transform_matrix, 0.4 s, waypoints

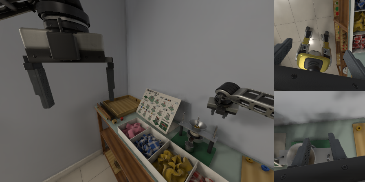R 432 -613 1101, 29 -50 -82, -87 -50 0, 38. L 340 31 1316, 0 0 -100, 0 -100 0, 110. Base. Camera 129 -28 1389, 91 -28 -30, -29 -96 0
right matrix: 0.407 -0.866 0.289 0.432 -0.708 -0.500 -0.500 -0.613 0.578 -0.001 -0.816 1.101; gripper: 0.038
left matrix: 1.000 0.000 0.000 0.340 0.000 -1.000 0.000 0.031 0.000 0.000 -1.000 1.316; gripper: 0.110
base: 0.000 0.000 0.000

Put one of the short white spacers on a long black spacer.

right matrix: 0.436 -0.835 0.334 0.392 -0.660 -0.550 -0.512 -0.664 0.611 0.002 -0.791 1.075
left matrix: 1.000 0.000 0.000 0.339 0.000 -1.000 0.000 0.032 0.000 0.000 -1.000 1.315
